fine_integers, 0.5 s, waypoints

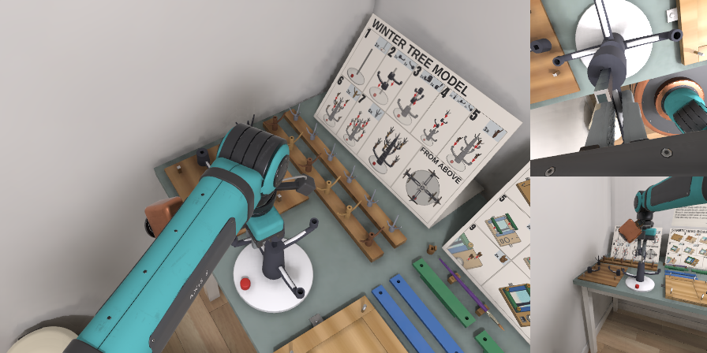R 458 -206 192, -1 1 -100, -89 -46 0, 10. Base. Camera 67 -217 925, 58 -1 -81, -2 -100 0
45796,-20597,19240,-26865,16256,119,1011,0,0,0

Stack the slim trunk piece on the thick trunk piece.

45690,-20584,14636,-26832,16256,-7,43,9,-5,-1
